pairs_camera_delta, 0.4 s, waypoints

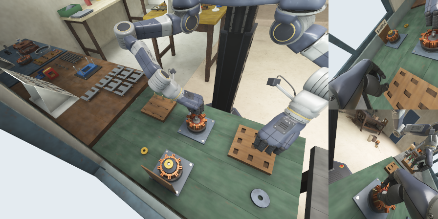R 146 7 680, 26 62 74, 95 -1 -32, 6, tips 16 32 125, 15 62 125, 6 43 74, -10 41 66, -21 39 60. L 328 116 498, 17 61 77, 83 -51 22, 5, tips 15 -33 124, 16 -61 125, 7 -44 74, -10 -40 66, -22 -39 60. Base. Camera 1441, -17 -62 -77

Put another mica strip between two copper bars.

R: position x=-7 y=-10 z=+2 grip=+23 thumb thumb_x=+0 thumb_y=-16 thumb_z=-1 index index_x=+0 index_y=+15 index_z=+0 middle middle_x=+0 middle_y=+1 middle_z=+1 ring ring_x=+0 ring_y=+0 ring_z=+0 little little_x=+1 little_y=+0 little_z=-1 | L: position x=+0 y=+0 z=+0 grip=-1 thumb thumb_x=+0 thumb_y=+0 thumb_z=+0 index index_x=+0 index_y=+0 index_z=+0 middle middle_x=+0 middle_y=+0 middle_z=+0 ring ring_x=+0 ring_y=+0 ring_z=+0 little little_x=+0 little_y=+0 little_z=+0 | base forward=+0 left=+0 turn_left=+0.0
